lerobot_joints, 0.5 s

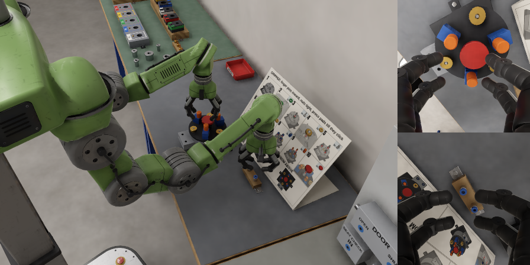R joints 7 12 38 60 123 144 -15, 566 -257 105, 0 0 -100, -66 75 0, 24, tips 19 -20 131, 18 20 131, -18 20 130, -18 -20 131. L joints -21 14 55 40 125 142 -82, 561 13 159, 1 0 -100, 68 -74 0, 52, tips 19 34 146, 18 -34 147, -18 -33 146, -18 34 147. Torso joints 801. Base. Camera -75 -721 1012, 46 55 -70, 76 -65 -1
{"right_j1.pos": 6.7, "right_j2.pos": 12.5, "right_j3.pos": 37.9, "right_j4.pos": 60.3, "right_j5.pos": 123.3, "right_j6.pos": 143.5, "right_j7.pos": -14.6, "right_grip.pos": 19, "right_thumb_x.pos": 18.6, "right_thumb_y.pos": -19.8, "right_thumb_z.pos": 130.7, "right_index_x.pos": 18.4, "right_index_y.pos": 20.4, "right_index_z.pos": 131.0, "right_middle_x.pos": -18.4, "right_middle_y.pos": 19.9, "right_middle_z.pos": 130.4, "right_ring_x.pos": -18.4, "right_ring_y.pos": -19.8, "right_ring_z.pos": 130.6, "left_j1.pos": -21.0, "left_j2.pos": 14.3, "left_j3.pos": 55.5, "left_j4.pos": 40.5, "left_j5.pos": 124.5, "left_j6.pos": 141.8, "left_j7.pos": -81.9, "left_grip.pos": 41, "left_thumb_x.pos": 18.5, "left_thumb_y.pos": 34.1, "left_thumb_z.pos": 146.1, "left_index_x.pos": 18.4, "left_index_y.pos": -33.9, "left_index_z.pos": 146.6, "left_middle_x.pos": -18.4, "left_middle_y.pos": -33.1, "left_middle_z.pos": 146.2, "left_ring_x.pos": -18.4, "left_ring_y.pos": 33.6, "left_ring_z.pos": 146.6, "t1.pos": 801.4, "forward.pos": 0.0, "left.pos": 0.0, "turn_left.pos": 0.0}

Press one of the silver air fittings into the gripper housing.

{"right_j1.pos": -0.3, "right_j2.pos": 20.9, "right_j3.pos": 25.2, "right_j4.pos": 56.2, "right_j5.pos": 134.3, "right_j6.pos": 127.8, "right_j7.pos": -12.5, "right_grip.pos": 19, "right_thumb_x.pos": 18.6, "right_thumb_y.pos": -19.7, "right_thumb_z.pos": 130.8, "right_index_x.pos": 18.4, "right_index_y.pos": 20.9, "right_index_z.pos": 131.1, "right_middle_x.pos": -18.4, "right_middle_y.pos": 19.8, "right_middle_z.pos": 130.5, "right_ring_x.pos": -18.4, "right_ring_y.pos": -19.7, "right_ring_z.pos": 130.7, "left_j1.pos": -9.4, "left_j2.pos": -5.3, "left_j3.pos": 73.7, "left_j4.pos": 46.1, "left_j5.pos": 117.0, "left_j6.pos": 151.2, "left_j7.pos": -83.7, "left_grip.pos": 42, "left_thumb_x.pos": 18.5, "left_thumb_y.pos": 34.1, "left_thumb_z.pos": 146.1, "left_index_x.pos": 18.4, "left_index_y.pos": -34.0, "left_index_z.pos": 146.4, "left_middle_x.pos": -18.4, "left_middle_y.pos": -33.0, "left_middle_z.pos": 146.1, "left_ring_x.pos": -18.4, "left_ring_y.pos": 33.4, "left_ring_z.pos": 146.5, "t1.pos": 802.0, "forward.pos": -0.1, "left.pos": 0.0, "turn_left.pos": 0.0}
